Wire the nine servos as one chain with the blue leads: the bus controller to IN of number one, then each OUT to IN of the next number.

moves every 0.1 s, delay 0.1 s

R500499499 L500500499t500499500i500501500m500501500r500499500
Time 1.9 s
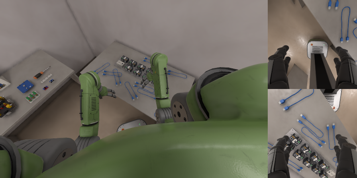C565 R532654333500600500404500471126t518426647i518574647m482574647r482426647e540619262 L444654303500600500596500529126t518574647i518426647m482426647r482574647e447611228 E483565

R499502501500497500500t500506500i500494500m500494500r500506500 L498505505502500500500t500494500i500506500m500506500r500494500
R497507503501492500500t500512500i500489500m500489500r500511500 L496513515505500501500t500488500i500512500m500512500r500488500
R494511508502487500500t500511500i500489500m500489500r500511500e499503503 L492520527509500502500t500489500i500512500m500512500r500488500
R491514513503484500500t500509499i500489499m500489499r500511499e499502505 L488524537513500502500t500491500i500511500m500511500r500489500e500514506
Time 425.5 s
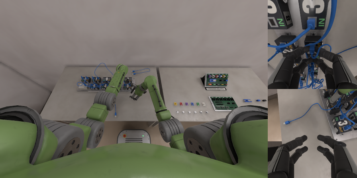C561 R496676332452588501522511597027t518479646i518522646m482521647r482478646e543619257 L455690369468595506495504400006t518510645i518488645m482497647r482506647e459611293 E500560

L499503498
L500500498
L500498498
L500498498
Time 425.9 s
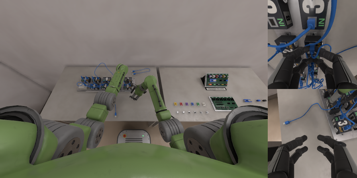C561 R496676332452588501522511597027t518479646i518522646m482521647r482478646e543619256 L456689368468595505495504400006t518510645i518488645m482497647r482506647e459611292 E500560

hold
hold
hold
Lt500473484i500541473m500544464r500458467
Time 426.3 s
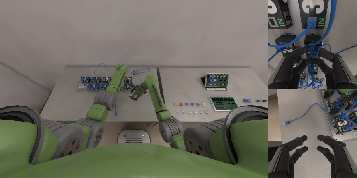C561 R496676331452588501522511597027t518479646i518522646m482521647r482478646e543619255 L456689368468594505495503400006t518510645i518488645m482497647r482506647e459611291 E500560

Lt500481490i500531482m500532476r500468478
Lt500497498i500510495m500505493r500493493
Lt500509501i500493500m500485498r500513499
Lt500511502i500491501m500483500r500515500
Lt500511502i500490501
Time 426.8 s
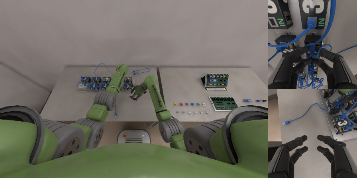C561 R496676331452588501522511597027t518479646i518522646m482521647r482478646e543619255 L456689368467594505495503400014t518515645i518485645m482491645r482510645e460611291 E500560

Lt500508501
Li500498500
L500498499t500505500i500498500m500496500r500504500
L500489496t500510500i500493500m500491500r500509500
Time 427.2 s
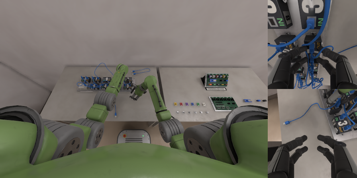C561 R496676331452588501522511597027t518479646i518522646m482521647r482478646e544619255 L456689368468594505495503400031t518524647i518478646m482480647r482521646e460611292 E500560

L500477492t500517499i500487500m500486500r500514500e499500491
L502465492t500517499i500483500m500483500r500517500e499496491
Re500504501 L504458494t500514500i500482500m500482500r500518500
L506455496t500508500i500485500m500485500r500515500
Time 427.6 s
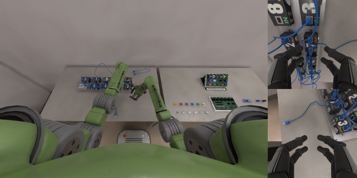C561 R496677331452588501522511597027t518479646i518522646m482521647r482478646e544619255 L456678365468595505495504400062t518542646i518464647m482465647r482536647e459612287 E500560

L507457497
L506463499
L504474499
L502486499
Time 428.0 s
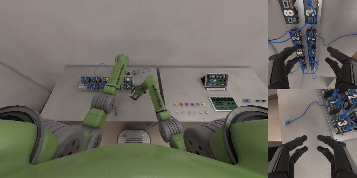C561 R496676331452588501522511597027t518479646i518522646m482521647r482478646e543620255 L459661365468594505495504400079t518548646i518453647m482453647r482548647e460606286 E500560

hold
hold
R500499499
R500498499 L500498499
R500489499 L500492499
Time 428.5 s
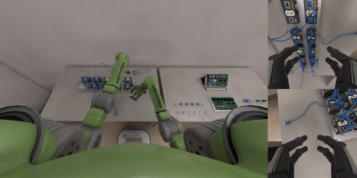C561 R496676331452588501522511597027t518479646i518522646m482521647r482478646e544620255 L459659365468594505495503400080t518548646i518452646m482453647r482548647e460604287 E500560

R500479499 L500486499
R500469499 L500484499
R500464499 L499485499
R500468499 L499491499
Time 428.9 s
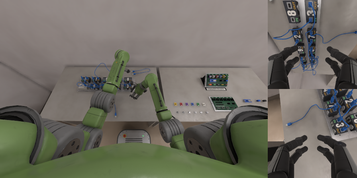C561 R496668331452588501522510597027t518479646i518522646m482521647r482478646e543617255 L459655365468594505495504400080t518548646i518452646m482453647r482548647e460602287 E500560

R500477499 L500497499
R499488499
hold
R500499499
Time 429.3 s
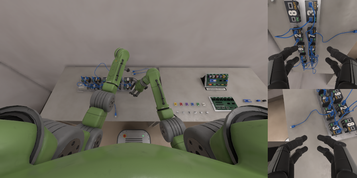C561 R496658331452588501522510597027t518479646i518522646m482521647r482478646e543613256 L459652365468594505495503400080t518548646i518452646m482453647r482548647e460601287 E500560

hold
hold
R500500499 B505505500
B514514500
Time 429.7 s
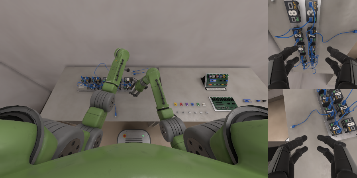C561 R496658331452588501522511597027t518479646i518522646m482521647r482478646e543613256 L459652365468594505495503400080t518548646i518452646m482453647r482548647e460601287 E500560

B524524500
B533532500
B540538500
B543541500
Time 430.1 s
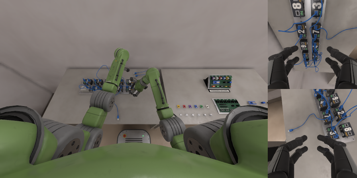C560 R495658333451587502522510597027t518479646i518522646m482521647r482478646e541614259 L458652366467594505495504400080t518548646i518452646m482453647r482548647e458601290 E500560

B544543500
L502498497 B542541499
B537536499
B530530500
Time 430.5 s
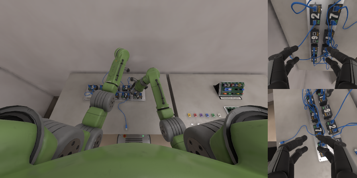C561 R497658331452588501522511597027t518479646i518522646m482521647r482478646e544613255 L460653364468595504495503400080t518548646i518452646m482453647r482548647e461601286 E500560

B522522500
B513512500
hold
hold
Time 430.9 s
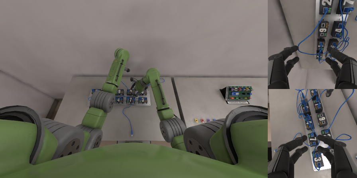C561 R497658330452588501522511597027t518479646i518522646m482521647r482478646e545613254 L460653364468595505495503400080t518548646i518452646m482453647r482548647e462601285 E500560

hold
hold
hold
hold
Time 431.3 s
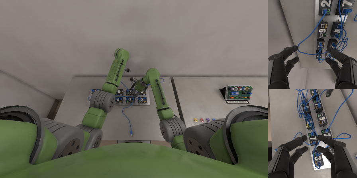C561 R496658332452588501522511597027t518479646i518522646m482521647r482478646e542613257 L459652365467594505495504400080t518548646i518452646m482453647r482548647e459601288 E500560

hold
hold
hold
hold
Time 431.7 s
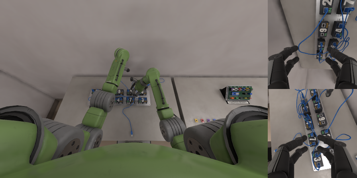C561 R497658331452588501522511597027t518479646i518522646m482521647r482478646e544613255 L459653365468595505495503400080t518548646i518452646m482453647r482548647e461601287 E500560

R503499498502496499500 L502499495499505500500t500493501i500505500m500504500r500495500
R506500498505491498500 L502501491497510500500t500488501i500511500m500510500r500489500
R510500496508484498500 L504502485495518499500t500488500i500512500m500512500r500488500
R514501494510477497500 L507501480494525499500t500489500i500512500m500512500r500488500
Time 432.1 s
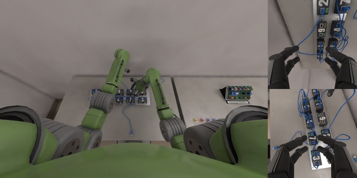C561 R498658331453588501516507599027t518479646i518522646m482521647r482478646e543614256 L460653363468595505488501401070t518542647i518457646m482456647r482544647e460602285 E500560

R515500493512474496500 L508502476493528499500t500488500i500512500m500512500r500488500
R515500493512474496500 L509502475493528500500t500488500i500512500m500512500r500488500
R515499493511474496500 L510502476492528500500t500494500i500511500m500512500r500489500
R515500494510474496500 L510502477492528500500t500495500i500505500m500506500r500495500
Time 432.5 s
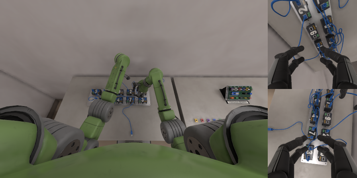C561 R504658329457591500479490597027t518479646i518522646m482521647r482478646e544615254 L463654354472596509450493414040t518527647i518471647m482470647r482529647e459606276 E500560

R514500494510474496500 L510503477493528500500t500499500i500501500m500501500
R513500494510474496500 L510503476493528500500t500493498i500507498m500507498r500493498
R513500492509473496500 L510503475493528500500t500499500i500502500m500502500r500498500
R513500492508473496500 L511503474493529500500t500496499i500505499m500507498r500495499
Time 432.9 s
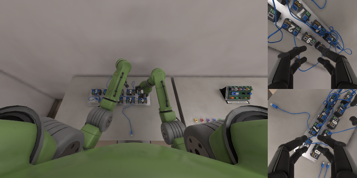C561 R510658327462593498447480582027t518479646i518522646m482521647r482478646e545616253 L467655345475596510422486439031t518523647i518476647m482476647r482524647e457609266 E500560

R512499492508473496500 L511503474494529500500t500502501i500499501m500499501r500501501
R511499492508473497500 L511502474494528500500
R511500491508473497500 L511503473494528500500m500497501
R511501491507473497500 L512503473494529500500
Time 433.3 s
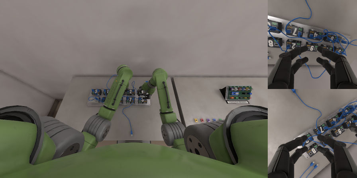C561 R516659323469595496415474546027t518479646i518522646m482521647r482478646e545617251 L473656333480597511403481485026t518521647i518480646m482480647r482521646e455612257 E500560

R511501490506473497500 L511502473494529501500
R512501490506473497500 L511503472494528501500
R511502490506472497500 L511503471494528501500
R510504490506472497500 L511503471495528500500
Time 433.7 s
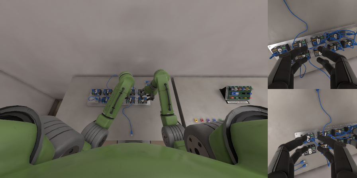C561 R521659319475597495403476506027t518479646i518522646m482521647r482478646e546619249 L478657322484598511406481529027t518522647i518479647m482478647r482521647e452614249 E500560

R510506489505472497500e501496491 L511502471495529500500e491510485
R510507489504472498500e501494490 L510503470495529501500
R509509489504472498500 L510503470495529501500
R507511490504472498500 L510503469495528501500
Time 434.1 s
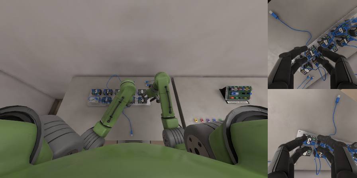C561 R526662315481598493409480463027t518479646i518522646m482521647r482478646e546618245 L483659309487599511428483568027t518522647i518479647m482478647r482521647e448617241 E500560

R505513491503472498500 L510504469495528500500
R503515492503473498500 L509506470495529500500
R501514494503477498500 L508508471496529500500
R501511496502482499500 L507510471496529500500
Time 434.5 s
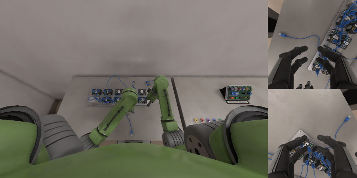C561 R529667312486599491429484432027t518479646i518522646m482521647r482478646e547623243 L486660298490599510459487590027t518522647i518479647m482478647r482521647e442618235 E500560

R500506498501490499500 L507512471496529500500
L507513472496529500500
R500500499500500500500 L506515473497529500500
L505516473497529500500
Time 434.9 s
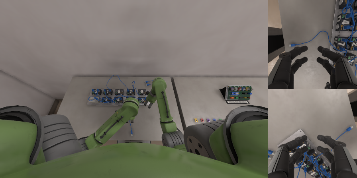C561 R529671311490599491445488417027t518479646i518522646m482521647r482478646e547625242 L490665284494600508508493599027t518522647i518479647m482478647r482521647e436621232 E500560

L504517474496529500500
L503517475496529500500
L503517476497528500500
L503517476497529500500
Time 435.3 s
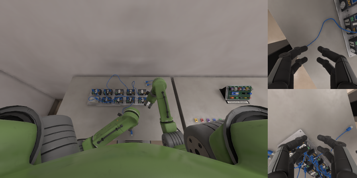C561 R529671311490599491445487418027t518479646i518522646m482521647r482478646e547625242 L492673272496600505550497587027t518522647i518479647m482478647r482521647e429623231 E500560

L503517476497529499500
L502518476497529499500
L502518477497529499500
L502519479498529499500
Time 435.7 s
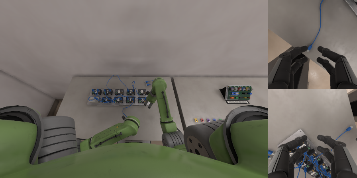C561 R529671311490599491445487418027t518479646i518522646m482521647r482478646e547625242 L493681262498600503582500557027t518522647i518479647m482478647r482521647e423626232 E500560

L501520481498529499500
L500522483497527499500
L500521489498518499500
L500518495499508499500
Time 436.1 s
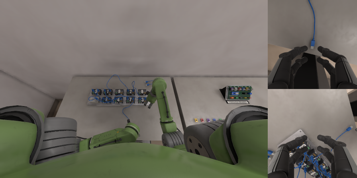C561 R529671311490599491445487418027t518479646i518522646m482521647r482478646e547625242 L494690254500600500598500518027t518522647i518479647m482478647r482521647e420628234 E500560

L500512498
L500506499
hold
hold
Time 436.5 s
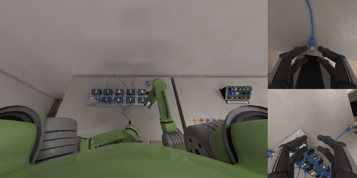C561 R529671311490599491445487418027t518479646i518522646m482521647r482478646e547625242 L494695252500600499599500511027t518522647i518479647m482478647r482521647e419629235 E500560

L500500499
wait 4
L500500500
hold
R500500500 L500500501
L500500500
hold
